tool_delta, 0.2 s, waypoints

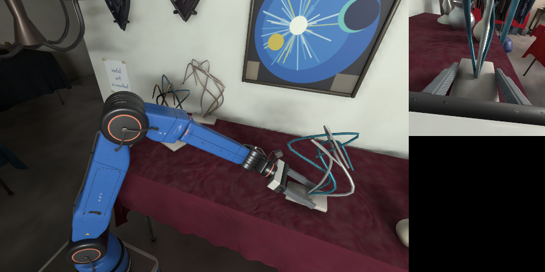R 416 633 499, 85 34 -40, -42 0 -91, 90. Camera 684, 0 58 81, 100 -1 0

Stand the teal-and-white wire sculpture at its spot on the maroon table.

R486495489503500499490
